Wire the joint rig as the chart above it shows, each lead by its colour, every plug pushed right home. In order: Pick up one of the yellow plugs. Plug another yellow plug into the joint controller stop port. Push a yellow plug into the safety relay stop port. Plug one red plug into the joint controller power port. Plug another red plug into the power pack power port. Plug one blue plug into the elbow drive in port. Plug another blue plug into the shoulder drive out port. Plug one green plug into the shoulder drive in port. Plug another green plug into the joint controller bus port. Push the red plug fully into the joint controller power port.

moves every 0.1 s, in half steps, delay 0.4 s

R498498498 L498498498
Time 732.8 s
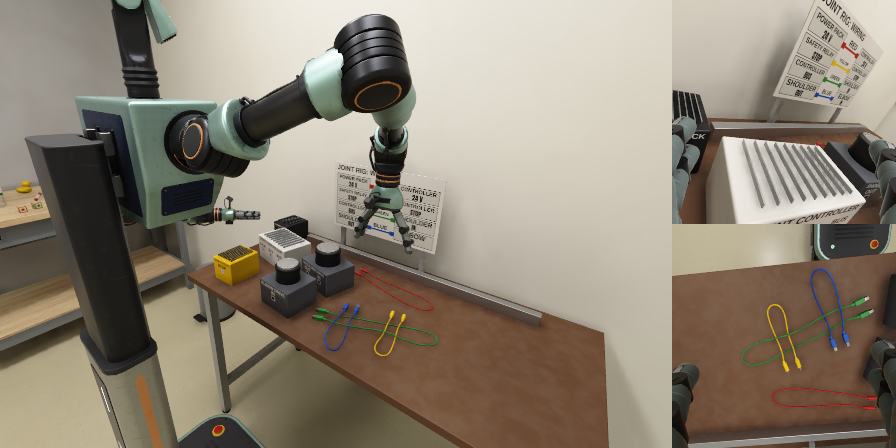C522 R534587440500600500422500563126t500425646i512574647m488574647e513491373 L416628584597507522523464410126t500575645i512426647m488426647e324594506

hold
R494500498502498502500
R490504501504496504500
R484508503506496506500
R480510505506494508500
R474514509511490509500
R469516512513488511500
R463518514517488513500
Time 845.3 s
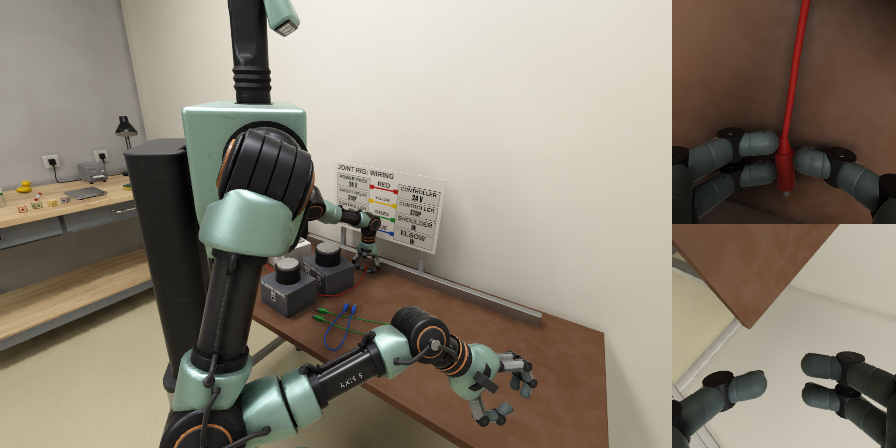C522 R582620349579561501557425535023t500480629i512519631m488520631e462599321 L538679554500600500405500530009t500515629i512489630m488488631e480587510

Lt500483490i500509493m500513493
Lt500483489i500512492m500514492
L500492500t500484491
L500480500i500513493
L498468500
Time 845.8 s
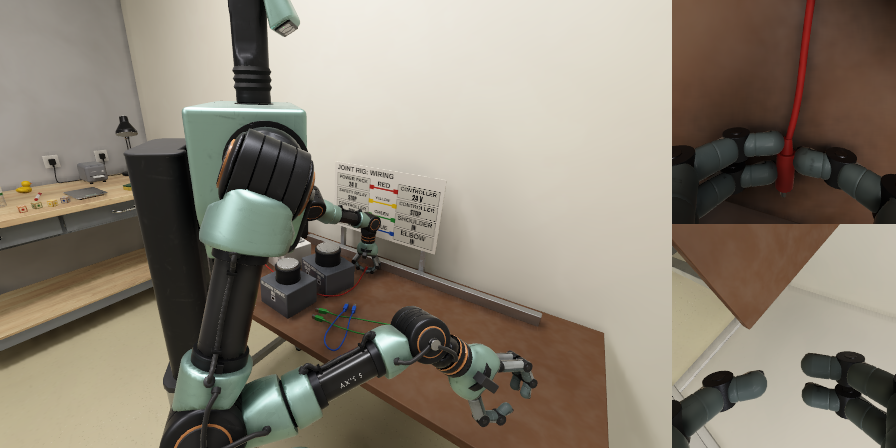C522 R582620349579561501557425535023t500480629i512519631m488520631e462599321 L538679555500600500405500530007t500514628i512492630m488489630e480587510

L498462498t500485490m500514492
L498466498
hold
hold
hold
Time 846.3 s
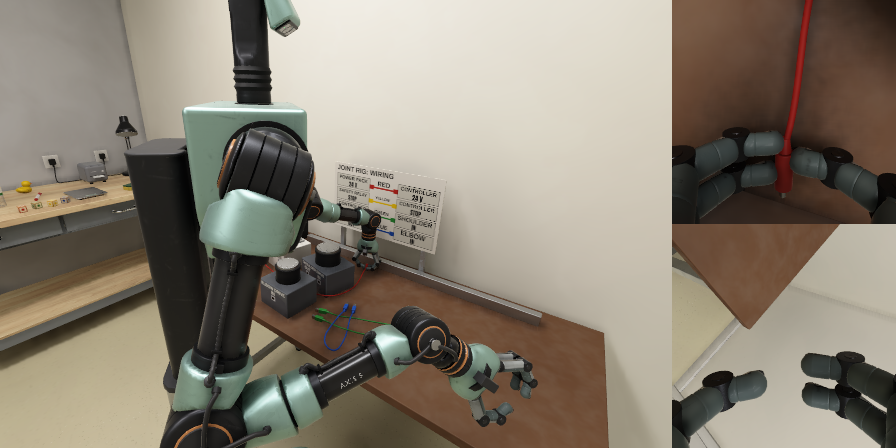C522 R582620349579561501557425535023t500480629i512519631m488520631e462599321 L538675555500600500405500530004t500512628i512492630m488489630e478587511

hold
hold
L500496498
hold
hold
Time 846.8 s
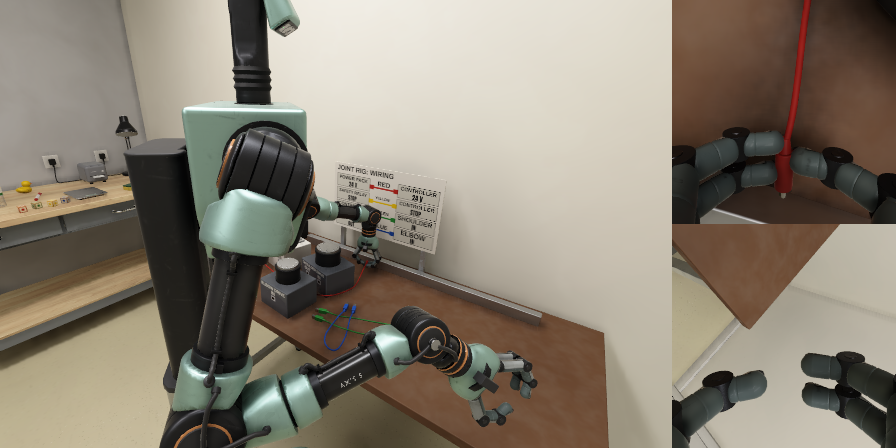C522 R582620349579561501557425535023t500480629i512519631m488520631e463599321 L538672555500600500405500530004t500512628i512492630m488489630e475587512

L500498500
hold
L498492498
L498472496502502498500
L498448496504506496500
L497428490508518492500
L497418482511530487500
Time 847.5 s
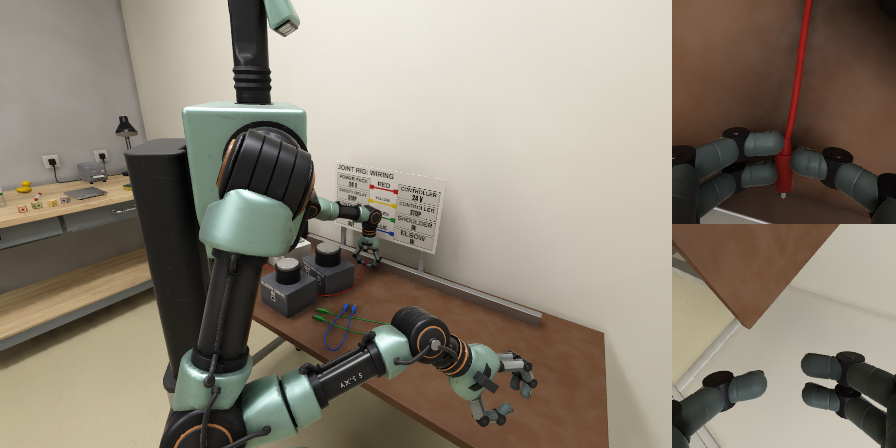C522 R582620349579561501557425535023t500480629i512519631m488520631e462599321 L538671555500600500405500530004t500512628i512492630m488489630e476587512

L499418476517540483500
L501424472523548481500
L500424468527552483500
L500424466531554484500
L502428466533554484500
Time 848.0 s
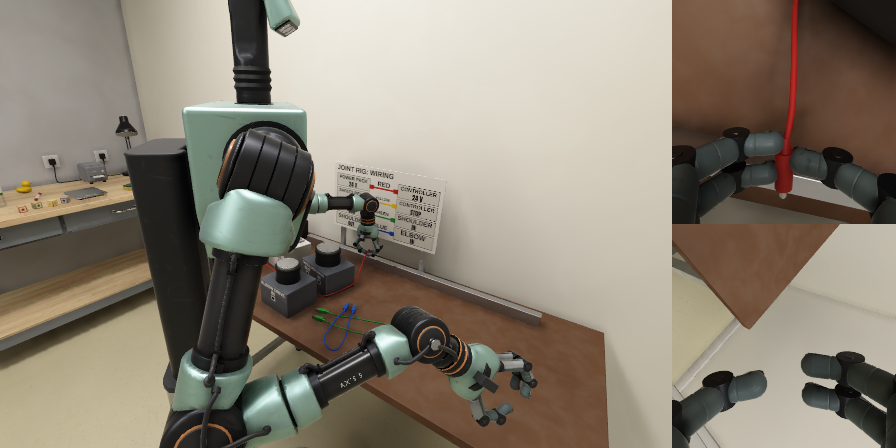C522 R582620349579561501556425535023t500480629i512519631m488520631e462599321 L538655552508599507411504546004t500512628i512492630m488489630e462586517

L502428468537554486500
L502428466541554488500
L502432466546552490500
L504434466550552491500
L504440466552548495500
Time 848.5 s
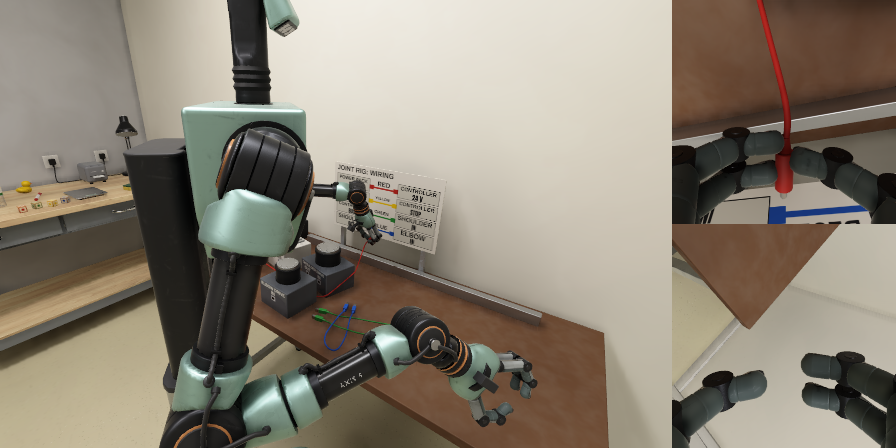C522 R582620349579561501557425535023t500480629i512519631m488520631e463599321 L539635544532591525444497583004t500512628i512492630m488489630e443575526

L504446468554544497500
L504448470554542497500
L507450472554536497500
L507452476550530499500
L507452486536520500500t500485490i500517491m500515492
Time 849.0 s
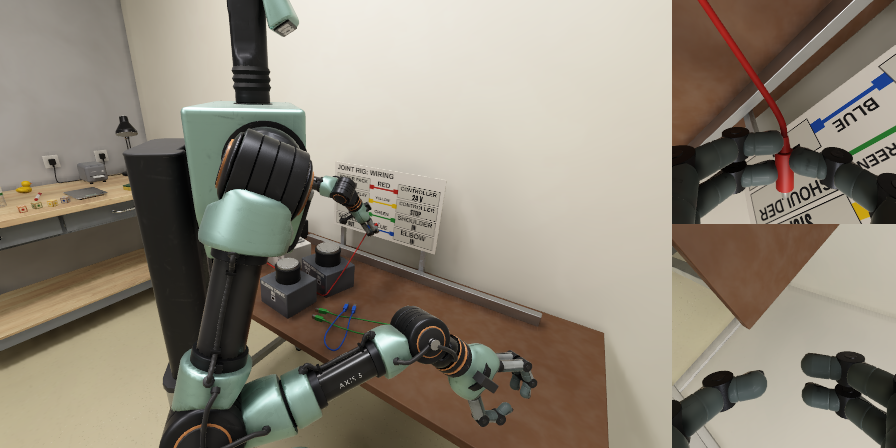C522 R582620349579561501556425535023t500480629i512519631m488520631e463599321 L540618534554573542485459590004t500512628i512491630m488489630e434561533

L508454494522510499500
L510466499512506499500
hold
hold
hold
